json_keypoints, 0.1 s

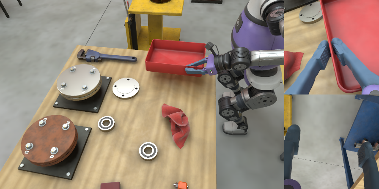R 445 6 201, 0 0 -100, 0 100 0, 100. L 435 549 123, 88 -11 -47, -12 -99 1, 2. Camera 455 1271 809, 17 -62 -77, -98 -20 -6
{"right": {"points": [445.2, 5.5, 320.5, 445.1, -54.4, 200.5, 445.1, 65.6, 200.6]}, "left": {"points": [330.1, 561.5, 179.4, 434.2, 537.7, 123.4, 436.8, 559.7, 123.3]}}

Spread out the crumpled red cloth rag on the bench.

{"right": {"points": [445.1, 5.6, 320.5, 445.0, -54.4, 200.5, 445.1, 65.6, 200.5]}, "left": {"points": [324.1, 562.0, 155.5, 428.0, 537.6, 99.7, 430.4, 557.7, 99.0]}}
